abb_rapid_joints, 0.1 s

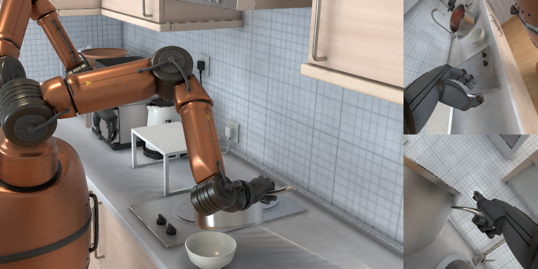R joints 3 71 -69 105 -43 -97 39, 504 -406 229, 55 15 -82, 79 23 57, 0, tips 45 84 65, 18 33 56, 4 34 52, -11 35 46. L joints 50 26 22 136 -136 -15 44, 335 220 227, 0 0 -100, -51 86 0, 24, tips 13 -21 104, 20 -58 105, 5 -57 105, -8 -34 55. Torso joints 342. Camera -174 -1294 776, 47 82 -32, 87 -49 1
T_ROB_R: MoveAbsJ [2.8,71.1,-68.9,104.6,-43.0,-96.9,38.9], vmax, fine, tool0;
T_ROB_R: g_MoveTo 0.0;
T_ROB_R: Set_thumb [45.4,83.8,65.3];
T_ROB_R: Set_index [17.9,33.1,55.9];
T_ROB_R: Set_middle [3.6,34.4,51.7];
T_ROB_R: Set_ring [-10.5,34.6,45.8];
T_ROB_L: MoveAbsJ [49.5,25.8,22.3,135.7,-135.8,-14.6,44.5], vmax, fine, tool0;
T_ROB_L: g_MoveTo 24.2;
T_ROB_L: Set_thumb [13.0,-20.8,104.3];
T_ROB_L: Set_index [20.1,-58.0,105.3];
T_ROB_L: Set_middle [5.4,-57.3,105.4];
T_ROB_L: Set_ring [-8.4,-34.1,55.0];
Set_torso [341.7];

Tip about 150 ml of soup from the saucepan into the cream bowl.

T_ROB_R: MoveAbsJ [5.2,70.9,-70.2,102.8,-44.9,-98.7,39.2], vmax, fine, tool0;
T_ROB_R: Set_thumb [46.0,84.0,65.2];
T_ROB_R: Set_index [19.0,37.5,50.9];
T_ROB_R: Set_middle [4.7,37.5,47.9];
T_ROB_R: Set_ring [-10.4,36.0,43.5];
T_ROB_L: MoveAbsJ [49.8,25.8,22.4,135.8,-135.7,-14.6,44.3], vmax, fine, tool0;
T_ROB_L: g_MoveTo 24.1;
T_ROB_L: Set_thumb [13.0,-20.5,104.5];
T_ROB_L: Set_index [20.1,-58.6,105.3];
T_ROB_L: Set_middle [5.4,-57.2,105.4];
T_ROB_L: Set_ring [-8.4,-33.8,54.2];
